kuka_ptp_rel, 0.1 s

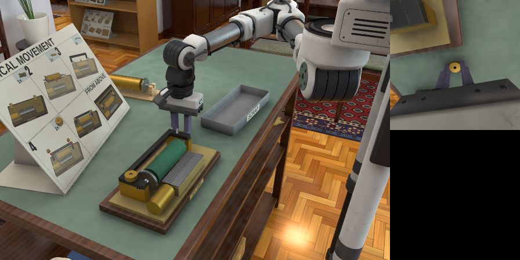R joints 64 96 -94 133 -88 83 -25, 591 17 856, 0 0 -100, 100 7 0, 24. Torso joints 605. Base. Camera 172 767 1391, 38 -76 -52, -89 -45 0

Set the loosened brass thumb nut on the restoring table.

GRIP(38.6)
